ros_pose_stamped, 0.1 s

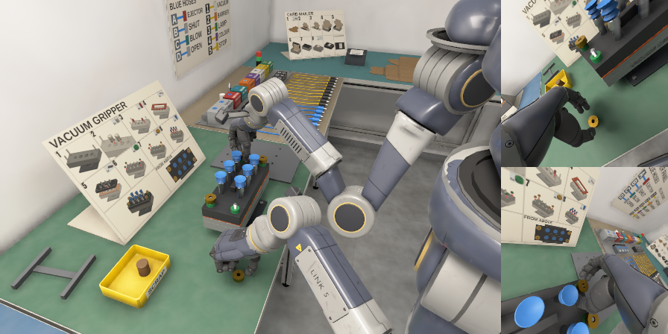R 512 -273 936, 0 0 -100, 76 -65 0, 36, tips 15 22 124, 24 72 125, 7 72 125, -10 41 62, -22 40 57. L 389 14 843, 0 0 -100, -100 0 0, 36, tips 16 -21 124, 24 -72 126, 6 -73 125, -10 -40 66, -21 -39 60. Base. Camera 194 401 1411, 32 -75 -57, -92 -40 0
right_pose: {position: {x: 0.5117, y: -0.2730, z: 0.9365}, orientation: {x: 0.907, y: 0.420, z: 0.001, w: 0.002}}
right_gripper: {position: 0.0356}
right_thumb: {thumb_x: 0.0149, thumb_y: 0.0216, thumb_z: 0.1243}
right_index: {index_x: 0.0237, index_y: 0.0724, index_z: 0.1255}
right_middle: {middle_x: 0.0066, middle_y: 0.0720, middle_z: 0.1254}
right_ring: {ring_x: -0.0101, ring_y: 0.0408, ring_z: 0.0621}
right_little: {little_x: -0.0216, little_y: 0.0395, little_z: 0.0574}
left_pose: {position: {x: 0.3895, y: 0.0136, z: 0.8433}, orientation: {x: 0.708, y: -0.707, z: 0.000, w: 0.001}}
left_gripper: {position: 0.0363}
left_thumb: {thumb_x: 0.0156, thumb_y: -0.0215, thumb_z: 0.1243}
left_index: {index_x: 0.0243, index_y: -0.0723, index_z: 0.1256}
left_middle: {middle_x: 0.0065, middle_y: -0.0731, middle_z: 0.1248}
left_ring: {ring_x: -0.0097, ring_y: -0.0398, ring_z: 0.0660}
left_little: {little_x: -0.0215, little_y: -0.0393, little_z: 0.0595}
base: {forward: 0.0000, left: 0.0000, turn_left: 0.000}

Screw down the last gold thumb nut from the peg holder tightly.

right_pose: {position: {x: 0.5116, y: -0.2733, z: 0.9359}, orientation: {x: 0.820, y: 0.572, z: 0.001, w: -0.002}}
right_thumb: {thumb_x: 0.0149, thumb_y: 0.0220, thumb_z: 0.1247}
right_index: {index_x: 0.0242, index_y: 0.0729, index_z: 0.1255}
right_middle: {middle_x: 0.0066, middle_y: 0.0721, middle_z: 0.1253}
right_ring: {ring_x: -0.0101, ring_y: 0.0408, ring_z: 0.0641}
right_little: {little_x: -0.0214, little_y: 0.0396, little_z: 0.0585}
left_pose: {position: {x: 0.3895, y: 0.0135, z: 0.8433}, orientation: {x: 0.708, y: -0.707, z: 0.000, w: 0.001}}
left_gripper: {position: 0.0366}
left_thumb: {thumb_x: 0.0154, thumb_y: -0.0216, thumb_z: 0.1244}
left_index: {index_x: 0.0242, index_y: -0.0722, index_z: 0.1256}
left_middle: {middle_x: 0.0065, middle_y: -0.0730, middle_z: 0.1248}
left_ring: {ring_x: -0.0097, ring_y: -0.0398, ring_z: 0.0657}
left_little: {little_x: -0.0213, little_y: -0.0393, little_z: 0.0596}
base: {forward: 0.0001, left: 0.0000, turn_left: 0.000}
